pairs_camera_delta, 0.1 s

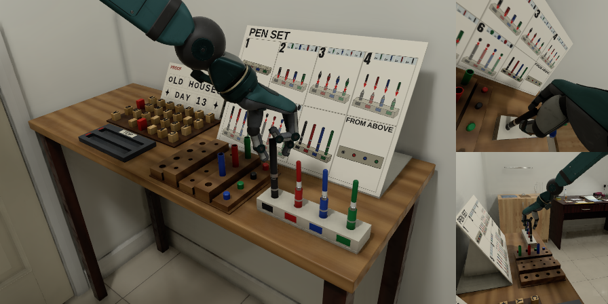R 85 -1 689, 11 91 40, 95 -22 23, 14, tips 15 26 125, 15 67 125, 7 43 75. Camera 1257, -7 -87 -48

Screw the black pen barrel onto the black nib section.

position x=+0 y=+0 z=+0 grip=-8 thumb thumb_x=+0 thumb_y=+6 thumb_z=+0 index index_x=+0 index_y=-4 index_z=+0 middle middle_x=+0 middle_y=+0 middle_z=-1
